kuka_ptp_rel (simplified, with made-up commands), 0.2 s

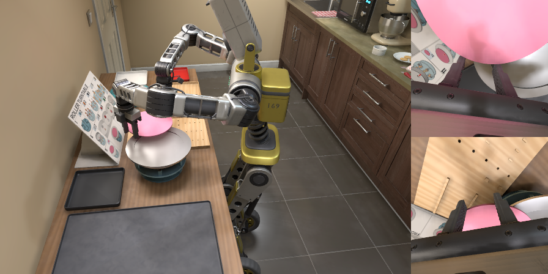R joints 106 20 -104 103 -78 78 21, 397 -27 162, 1 1 -100, -86 51 0, 50. L joints 112 29 -119 85 -68 74 107, 504 155 164, -1 -2 -100, -86 51 0, 50. Torso joints 448. Base. Camera 64 1137 921, 10 -79 -60, -99 -13 0

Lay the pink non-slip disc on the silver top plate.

R: PTP_REL {A1 -0.17, A2 -2.73, A3 0.44, A4 -0.10, A5 -0.01, A6 -0.28, A7 2.65}
R: GRIP(49.8)
L: PTP_REL {A1 0.90, A2 3.14, A3 -0.66, A4 3.33, A5 -0.86, A6 -0.29, A7 0.11}
L: GRIP(49.6)
